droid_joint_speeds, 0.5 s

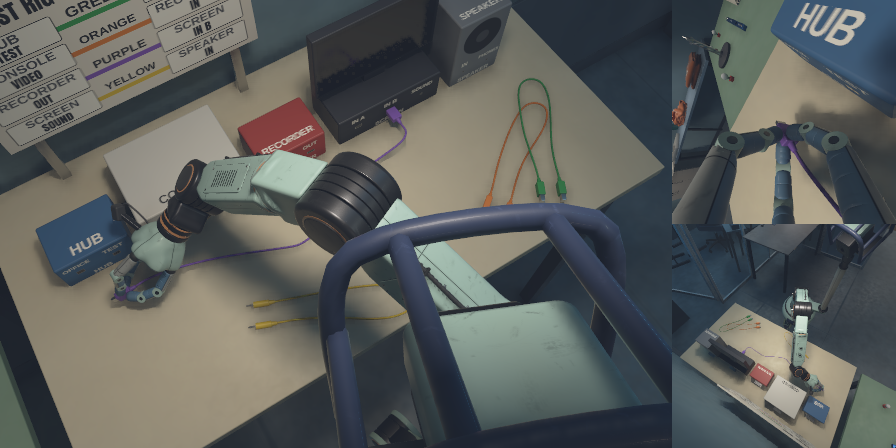R joints -15 44 82 69 50 59, 555 353 49, 6 79 -61, -5 -61 -79, 8, tips 0 -10 144, 11 5 146, -12 6 145. Torso joints 230. Base. Camera 11 304 1113, 34 -26 -90, -65 -76 -2

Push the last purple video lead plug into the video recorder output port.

[0.00, -0.08, 0.08, 0.01, -0.05, -0.01, 1.00, 0.000, -0.001, 0.002, -0.002, 0.000, 0.000, 0.000, 0.000, 0.000, 0.000, 0.000, 0.000, 0.000]
